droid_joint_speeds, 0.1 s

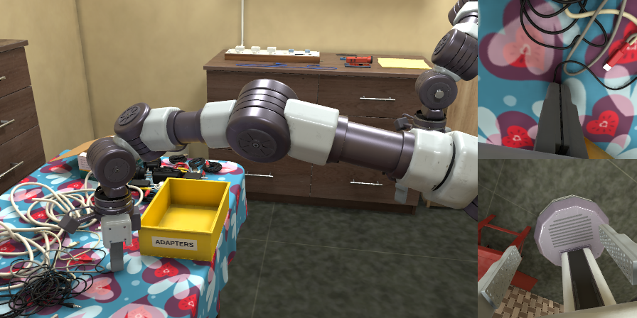R joints 125 2 -92 128 -66 26 -139, 307 30 822, 0 0 -100, 0 -100 0, 104. L joints -66 136 11 41 -52 52 171, 523 641 737, 2 5 -100, 97 -26 0, 0. Torso joints 482. Camera -164 846 1267, 75 -53 -40, -58 -82 0

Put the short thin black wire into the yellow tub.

[0.00, 0.00, 0.00, 0.00, 0.00, 0.00, 0.00, 0.00, 0.12, -0.03, 0.00, 0.12, -0.07, -0.07, -0.04, 1.00, 0.000]
